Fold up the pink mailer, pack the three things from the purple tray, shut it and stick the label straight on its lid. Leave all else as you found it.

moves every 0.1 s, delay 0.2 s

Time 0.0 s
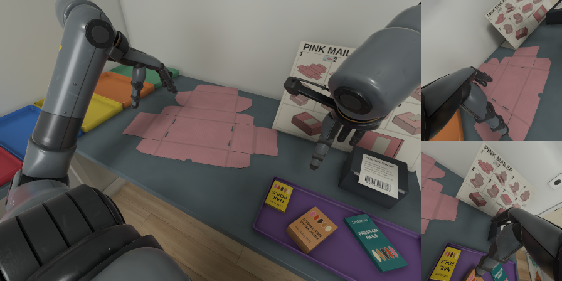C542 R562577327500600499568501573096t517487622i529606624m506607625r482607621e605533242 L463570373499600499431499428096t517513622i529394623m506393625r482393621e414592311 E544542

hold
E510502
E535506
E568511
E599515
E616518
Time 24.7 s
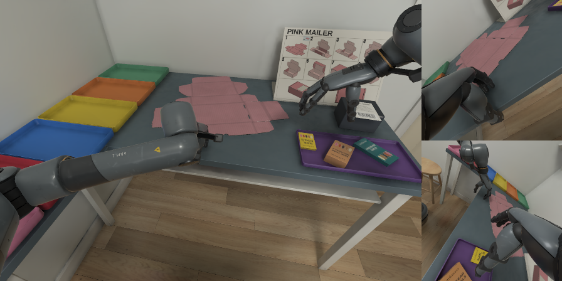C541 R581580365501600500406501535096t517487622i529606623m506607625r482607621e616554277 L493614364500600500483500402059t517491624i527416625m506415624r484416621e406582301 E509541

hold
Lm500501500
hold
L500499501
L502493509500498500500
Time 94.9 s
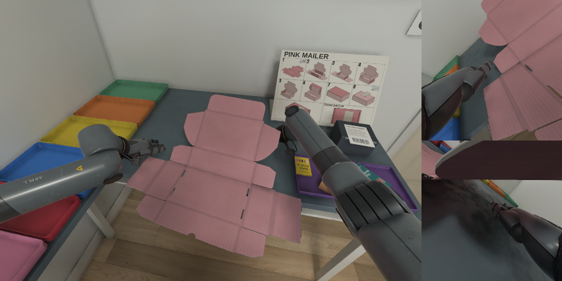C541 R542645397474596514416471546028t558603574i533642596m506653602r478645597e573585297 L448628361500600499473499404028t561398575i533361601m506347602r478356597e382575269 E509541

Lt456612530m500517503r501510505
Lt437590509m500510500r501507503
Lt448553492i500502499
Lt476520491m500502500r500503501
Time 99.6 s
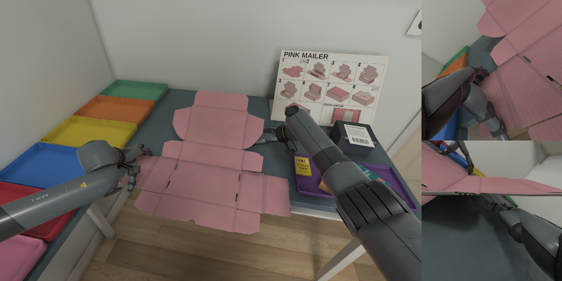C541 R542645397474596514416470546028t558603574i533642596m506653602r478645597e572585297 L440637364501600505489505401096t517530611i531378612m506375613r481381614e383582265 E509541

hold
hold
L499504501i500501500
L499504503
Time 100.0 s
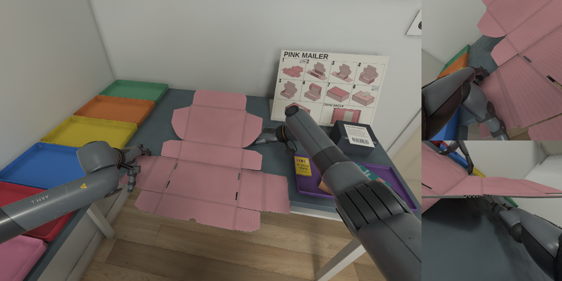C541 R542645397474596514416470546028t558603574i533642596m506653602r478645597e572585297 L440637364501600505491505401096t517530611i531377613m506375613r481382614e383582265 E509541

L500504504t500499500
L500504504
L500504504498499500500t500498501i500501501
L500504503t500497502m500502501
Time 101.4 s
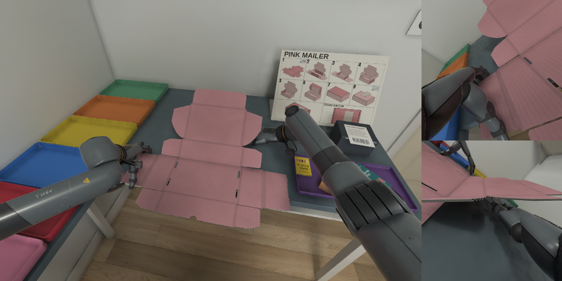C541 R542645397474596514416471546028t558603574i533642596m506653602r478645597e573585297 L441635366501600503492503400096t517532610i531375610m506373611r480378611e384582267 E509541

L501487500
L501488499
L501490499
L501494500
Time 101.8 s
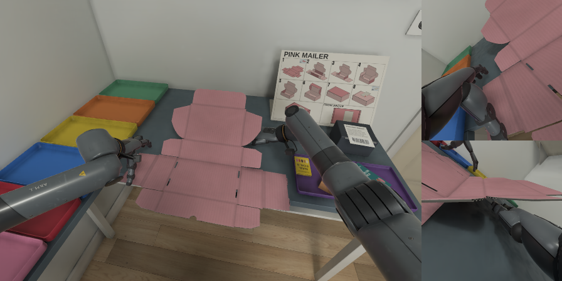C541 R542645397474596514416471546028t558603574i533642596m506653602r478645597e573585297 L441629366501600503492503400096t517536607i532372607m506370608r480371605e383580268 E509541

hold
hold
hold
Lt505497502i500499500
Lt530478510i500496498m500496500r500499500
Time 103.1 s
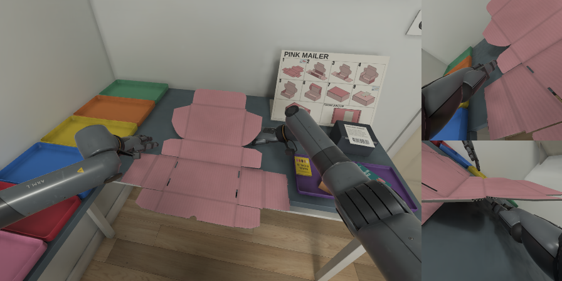C541 R542645397474596514416471546028t558603574i533642596m506653602r478645597e573585297 L441628366501600503492503400031t564400575i533357596m506347602r478357599e383579268 E509541

L506497486501504500500
L510495480501506500500t501500500e493487489
L512495478502507500500t499500500
L513496478502507500500t499500500
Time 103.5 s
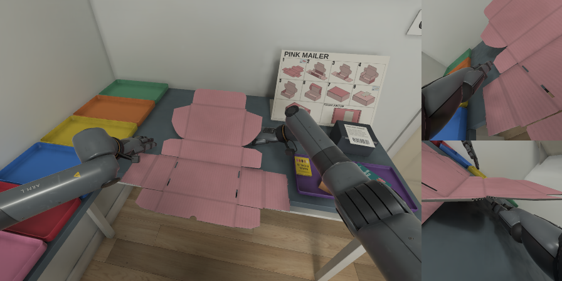C541 R543645397474596514416471546028t558603574i533642596m506653602r478645597e572585297 L444627361501600505487505401028t559397574i533357596m506347601r478356597e381576265 E509541

L514497478501508499500
L517498480501508499500t498499500
L519499482502509500500t499499500
L521501484502509499500t501500500
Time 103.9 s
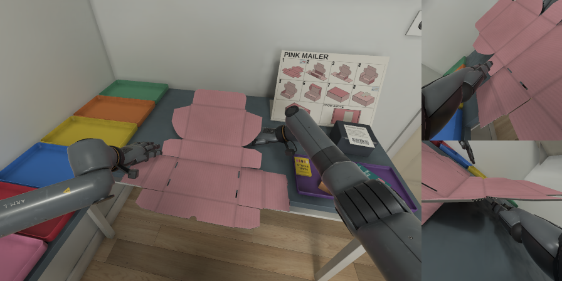C541 R542645397474596514416471546028t558603574i533642596m506653602r478645597e572585297 L450626352502600507476508403028t559397574i533357596m506347601r478356597e379573260 E509541

L523503486502508499500t501500500
L526505489502507499500
L528507490502507499500t501500500
L529510491502507499500t499500500
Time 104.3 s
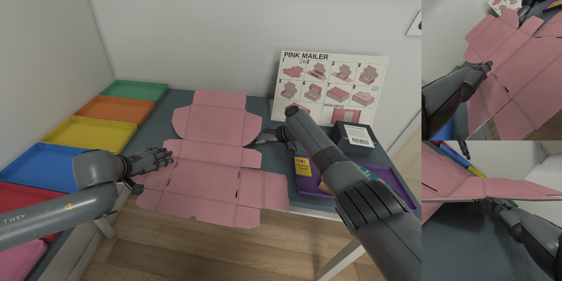C541 R542645397474596514416471546028t558603574i533642596m506653602r478645597e572585297 L460627346504599511464511408028t559397574i533357596m506347601r478356597e380577260 E509541

L530512492502507498500t499500500
L530513494503507498500t499500500
L530514496503506499500t498499500
L530513496502506499500t497499500
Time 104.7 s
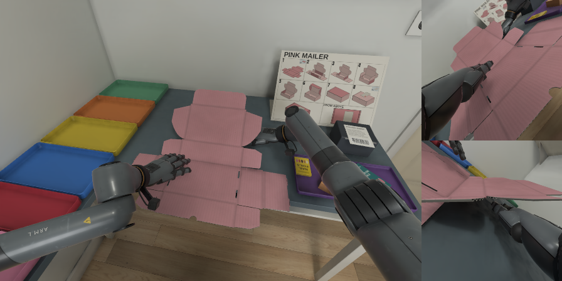C541 R543645397474596514416471546028t558603574i533642596m506653602r478645597e572585297 L473632343507599514454515412029t560398574i533357596m506347601r478356597e384588263 E509541

L529511496502506499500t499499500
L528510497501506499500
L528509499501505499500t501500500e515515512
L527510500501504499500t499500500e515514512
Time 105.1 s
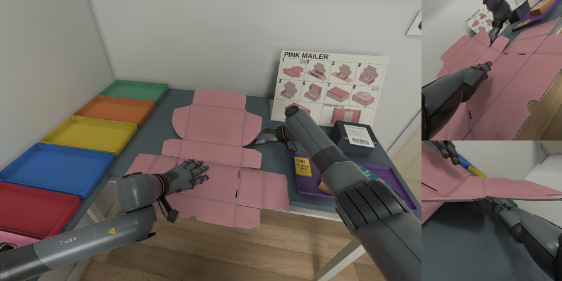C541 R542645397474596514416471546028t558603574i533642596m506653602r478645597e572585297 L486637341509598515447518417028t559397574i533357596m506347601r478356597e391598267 E509541

L524512501501504499500t499500500
L518515502500503499500
L512518501500502499500
L506515500
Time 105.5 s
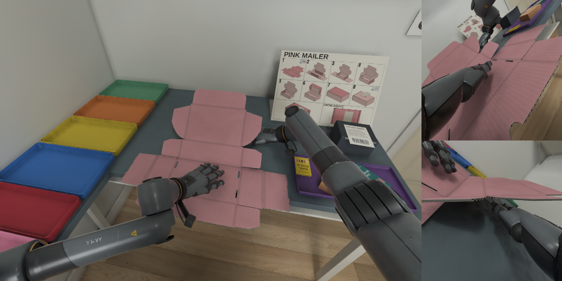C541 R542645397474596514416471546028t558603574i533642596m506653602r478645597e572585297 L497643342511598516442519421028t558397574i533357596m506347601r478356597e398604271 E509541

L503507499m500500501
L500504499m500501502
Lm500502503
Li500501501m500502502
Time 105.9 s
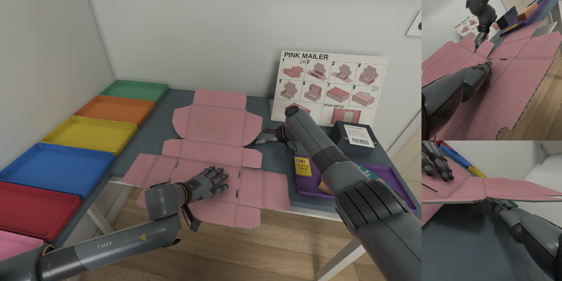C541 R543645397474596514416471546028t558603574i533642596m506653602r478645597e572585298 L499646342513598517442521421030t558397574i533356596m506345599r478355596e400606271 E509541

R500498499
R501494497500499500500 Lm500503503
R502491496500498500500 Lm500504505r500501502
R500490495500498500500 Lm500505505
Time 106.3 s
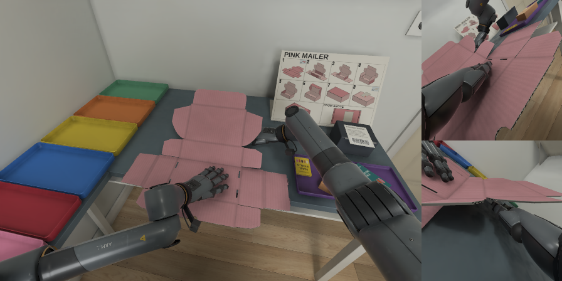C541 R543644396474596514416471545028t558603574i533642596m506653602r478645597e574586296 L499646342513598517442521421030t558397574i533356595m506345599r478355596e400606270 E509541

R498489494500497500500 Li500502501m500505506
R497489494499496499500t499500500 Lm500505506
R496488494499495498500 Li500502501
R494487494499494498500t501500500 Li500502502m500505506r500501501
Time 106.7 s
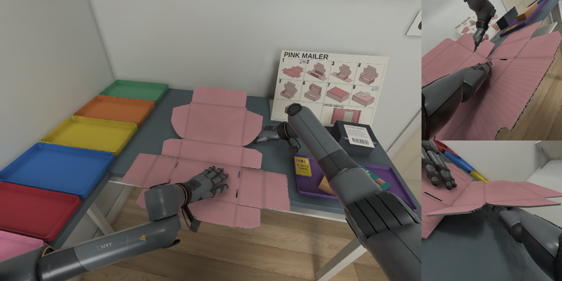C541 R542639394474596512414472542028t558603574i533642596m506653602r478645597e578588294 L499646342513598517442522421029t558397574i533357596m506346600r478355597e400606270 E509541

R494487494499493498500t502500500 Lm500506506
R493487494499493499500 Li500501501r500501500
R493489492499493499500t499500500 Li500501502m500506506r500500499
R493490491500493499500t499500500 Lm500506507r500501499
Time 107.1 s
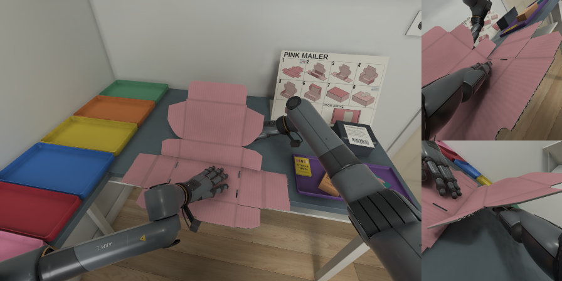C541 R540634391476597509409474533028t559603574i533642596m506653602r478645597e578587295 L499646342513598518442522422028t558397574i533358596m506346600r478356597e400606270 E509541

R493490490500494500500 Lr500501500
R493492489499495500500 Lr500500501
R492494489499496500500t500501500 Li500500501r500501502
R492496488500496500500 Lr500500501
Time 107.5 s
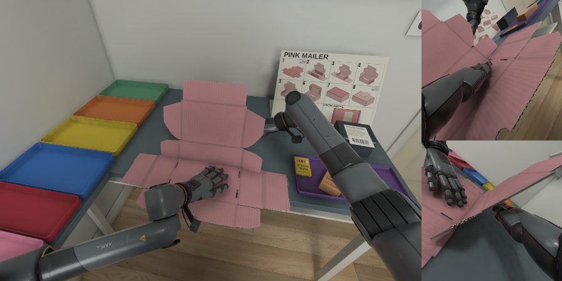C541 R537629387476597507406475525028t556604574i533642596m506653602r478645597e580588294 L499646342513598518442522422028t558397574i533358597m506346601r478356597e400606270 E509541

R493497487500497500500t501500500 Lm500507507
R494498487500497500500
R494499487t501499500 Li500501500
R494500487 Li500500499m500507507
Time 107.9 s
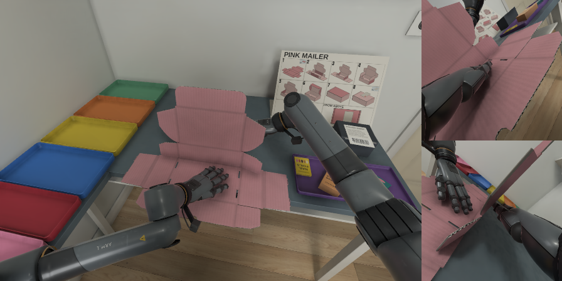C541 R534628381476597506405476520027t557604574i533642596m506653602r478645597e583591291 L499646342513598518442522422028t558397574i533357597m506347601r478356597e400606270 E509541

R495500487500499501500 Li500501500
R496500488t502499500 Li500499498m500507507
R496502488t504499500 Lm500507508
R496503489t505499500
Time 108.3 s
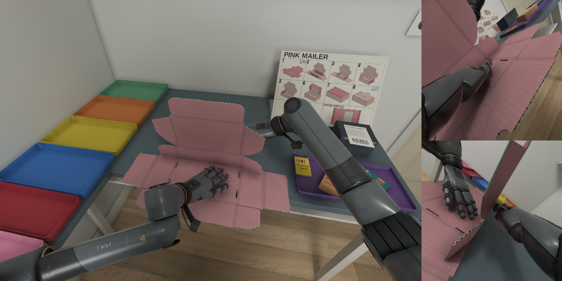C541 R531628376475597505405475519027t554604574i533642596m506653602r478645597e586596287 L499645342514597518442523422027t558397574i533359598m506348602r478356597e400606270 E509541

R497504492t506498500 Li500499497
Rt507498500 Li500499497m500506507
R499503499t508497500 Li500499497
Li500499496
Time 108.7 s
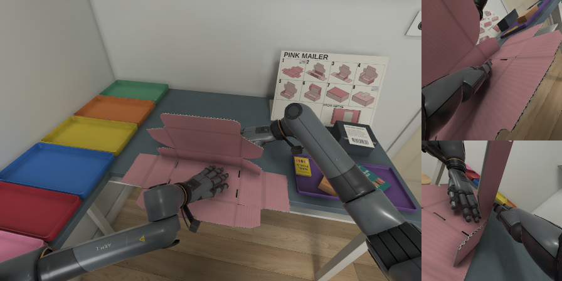C541 R530628372475597505405474519026t553605574i533642596m506653602r478645597e587598284 L499645342514597519442523422028t558397574i533358598m506347602r478356597e400606270 E509541

Rt509497500 Li500499496m500507507
Li500498496m500508508
R500503498t509496500 L499506500i500499498m500507507
R500505495501499498500 L499507500i500502503
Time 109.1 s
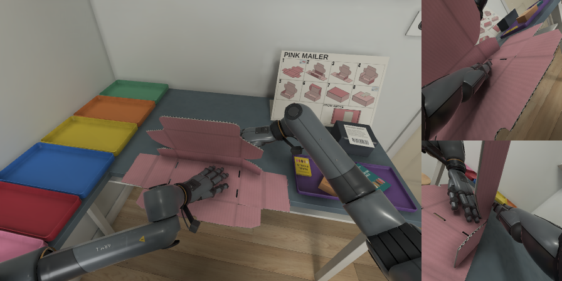C541 R530628372474597505405474520027t555604574i533642596m506653602r478645597e587598284 L499645342514597519442523422029t558397574i533357594m506346601r478356597e400606270 E509541

R500507493t506497500 Li500502504m500508508
R499508492500499498500t509496499 L498508499i500502504
R499509492t509496499 Li500501502m500509510
R499510493501499498500t507497499
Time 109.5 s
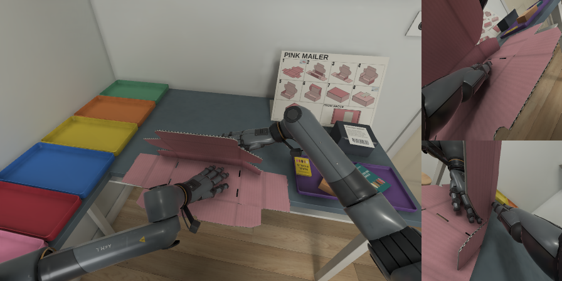C541 R530629370476597504405475520028t558603574i533642596m506653602r478645597e588600283 L499646342514597519442524422029t558397574i533357595m506347601r478356597e400607270 E509541

R499508493501499498500
R499509493t504499500
R499509494500500499500t503499500
R499509496500500499500t501499500
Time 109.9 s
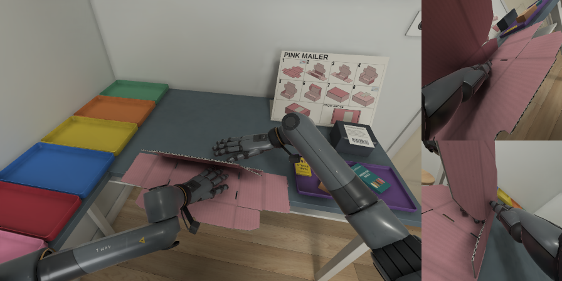C541 R529633366478597504404477519030t564601573i533642596m506653602r478645597e589602280 L499646342514597519442523422028t558397574i533357597m506347602r478356597e400606270 E509541

R499506498t498500501
R499504499t500500501
Rt499500501
R500502501
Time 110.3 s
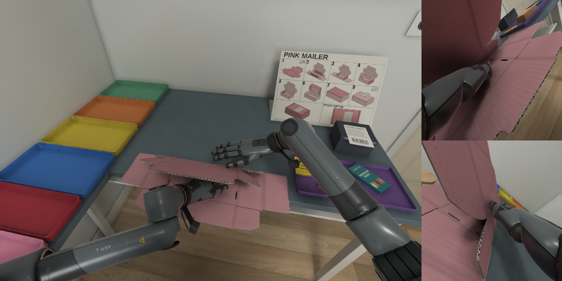C541 R529635365478597504404478519030t562601574i533642596m506653602r478645597e589603279 L499646342514597519442523422028t558397574i533357597m506347602r478356597e400606270 E509541

Rt498501500
Rt500501500 L496502498
Rt499501500 L491496494496501502500
Rt498501500 L484493491497503502500m500507507
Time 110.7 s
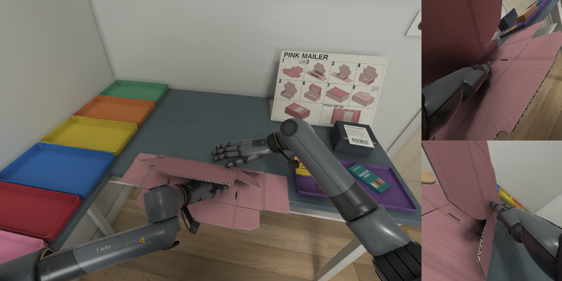C541 R529635364478597504404478519029t560602574i533642596m506653602r478645597e589603278 L498646341514597519442523422028t558397574i533357597m506347602r478356597e399606269 E509541

L477495490498505502500
Rt498501500 L473497491498506501500m500505504
L469498493499507500500m500503503
L467499495499507500500
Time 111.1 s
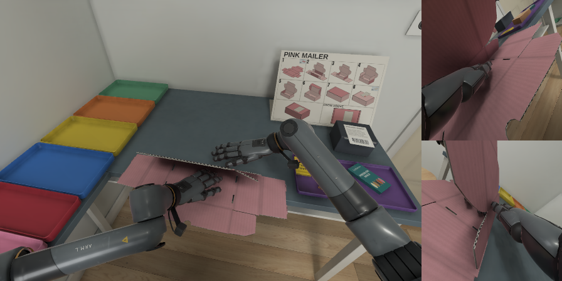C541 R529635364478598504404478519028t558603574i533642596m506653602r478645597e589603278 L489643337513598516436520426025t558397574i533357597m506353607r478356597e390597266 E509541

L468499496499506501500m500499500
Rt502499500 L467499498499505501500m500501500
L466499499499504500500m500500499
Rt501499500 L465500501500504500500m500495494
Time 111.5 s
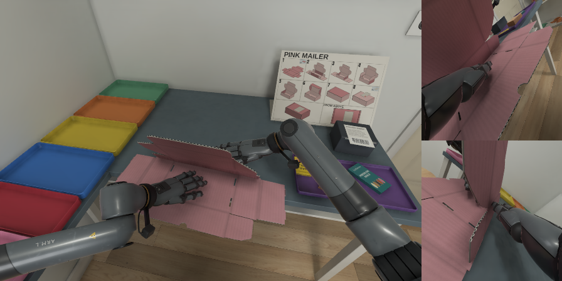C541 R529635364478598504404478519028t557604574i533642596m506653602r478645597e589603278 L475643335514598514429520433025t558397574i533357597m506353608r478356597e381579261 E509541

L464501502500505500500
L464500504499505500500m500495495
Rt500499500 L463498505499505500500
L468497505500504501500m500499499
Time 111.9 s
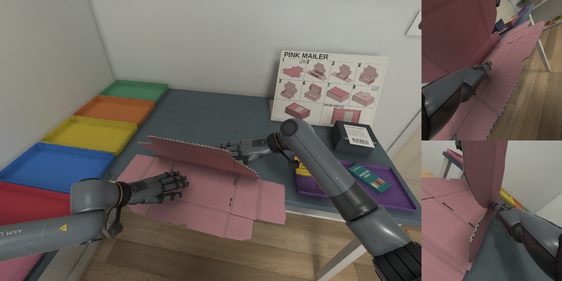C541 R529635364478597504404478519028t558603574i533642596m506653602r478645597e589603278 L459642336516598513424520438028t558397574i533357597m506348602r478356597e377560260 E509541

Rt499500500 L475497505500503501500
Rt501500500 L481498504
R500501500500500499500 L482498504499501501500
Rt500501500 L478497503
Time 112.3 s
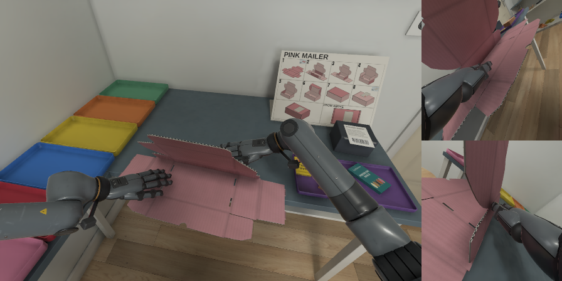C541 R529635364478597504404478519029t558603574i533642596m506653602r478645597e589603278 L447641338516598513421520442028t558397574i533357597m506347602r478356597e379545264 E509541

L473494504498502501500
Rt498501501 L470495504498502502500
Rt500500501 L470495506498502502500
Rt501499501 L472494507498501502500
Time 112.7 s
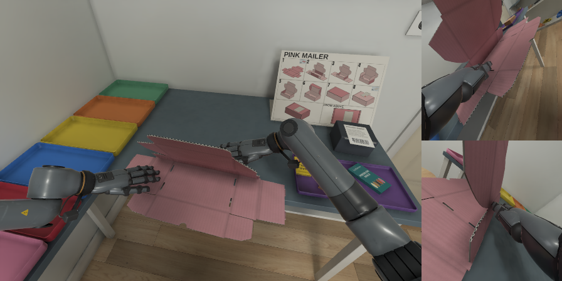C541 R529635364479598504404478519028t557604574i533642596m506653602r478645597e589603278 L436639340514599510420517443028t558397574i533357597m506347602r478356597e380541263 E509541

Rt502499500 L473494507498501502500
Rt502499500 L474494507
L476494506499501501500
L484496504499501501500
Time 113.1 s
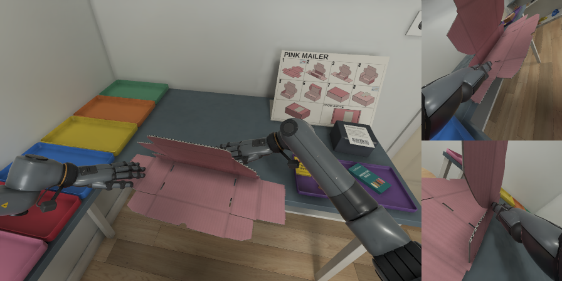C541 R529635364478598504404478519028t558603574i533642596m506653602r478645597e589603278 L424636343511599508418514444028t558397574i533357597m506347602r478356597e380540262 E509541

hold
Rt501500500
hold
L500500500
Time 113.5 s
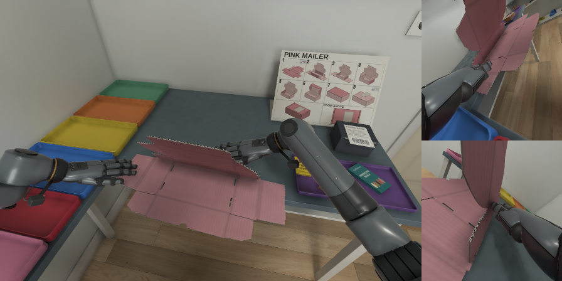C541 R529635364478598504404478519028t558603574i533642596m506653602r478645597e589603278 L420635344511599507418513445028t558397574i533357597m506347602r478356597e380540261 E509541

hold
Rt502499500 L500500502
L501501508
L501502513501501499500
L500504515
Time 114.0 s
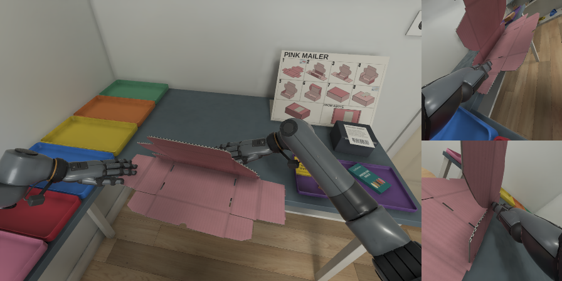C541 R529635364479598504404478519028t558603574i533642596m506653602r478645597e589603278 L420635345511599507418513445028t558397574i533357597m506347602r478356597e380540263 E509541

Rt501500500 L500505515501500499500
L501506514501500499500
L500508512501501499500
L500509512
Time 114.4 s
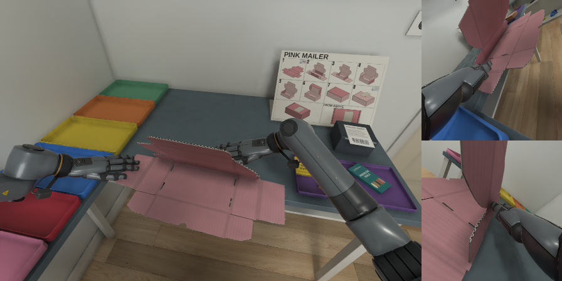C541 R529635364479598504404478519028t558603574i533642596m506653602r478645597e589603278 L420637351512599508417515446028t558397574i533357597m506347602r478356597e381545267 E509541

Rt502499500 L500510511500500499500
L500512508
L499513504
Rt501500500 L500513501
